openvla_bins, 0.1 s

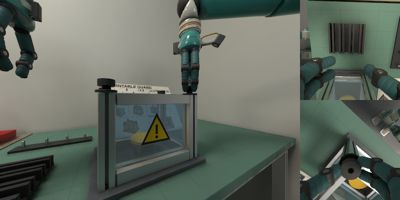R 115 -39 290, 0 100 0, -35 0 -94, 23, tips 0 -21 145, 12 19 146, -12 19 146. L -267 -65 191, 0 100 0, -42 0 91, 43, tips 0 31 145, 12 -30 146, -12 -30 146. Base. Head -17 0. Camera 172, 0 -100 0

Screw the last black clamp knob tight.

128 128 128 128 150 127 17 128 128 128 128 128 128 128 128 128 128 128 128 128 128 128 88 128 128 128 128 128 128 128 128 128 128 128 128 128 128
